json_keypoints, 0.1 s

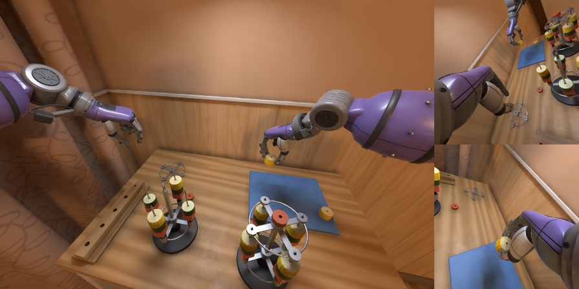R 515 -177 205, 0 0 -100, 85 52 0, 31, tips 15 25 124, 23 70 125, 7 72 125, -10 42 56. L 524 261 261, 13 -10 -99, -36 92 -14, 10, tips 15 -29 124, 15 -65 125, 7 -43 74, -10 -40 66. Base. Camera 116 0 533, 82 0 -57, 0 -100 0
{"right": {"points": [515.5, -176.9, 325.4, 493.2, -190.4, 205.5, 536.8, -163.8, 205.4], "thumb": [14.8, 24.7, 123.8], "index": [23.4, 69.8, 125.2], "middle": [6.5, 71.5, 125.2], "ring": [-9.9, 42.1, 55.7]}, "left": {"points": [508.4, 272.8, 379.9, 518.7, 274.7, 259.4, 529.3, 247.4, 263.5], "thumb": [15.0, -29.4, 124.3], "index": [15.2, -64.7, 125.5], "middle": [6.5, -43.3, 74.0], "ring": [-9.8, -40.3, 66.1]}, "base": [0.0, 0.0, 0.000]}

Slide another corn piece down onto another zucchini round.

{"right": {"points": [504.5, -139.0, 343.4, 488.6, -148.3, 223.5, 519.5, -129.8, 223.4], "thumb": [15.8, 33.1, 122.3], "index": [22.8, 65.3, 124.3], "middle": [6.4, 68.0, 124.3], "ring": [-9.9, 42.1, 55.6]}, "left": {"points": [508.4, 273.0, 379.7, 518.7, 274.9, 259.2, 529.4, 247.6, 263.4], "thumb": [15.1, -28.6, 125.0], "index": [15.2, -64.8, 125.1], "middle": [6.5, -43.4, 74.2], "ring": [-9.9, -40.3, 65.5]}, "base": [0.0, 0.1, 0.000]}
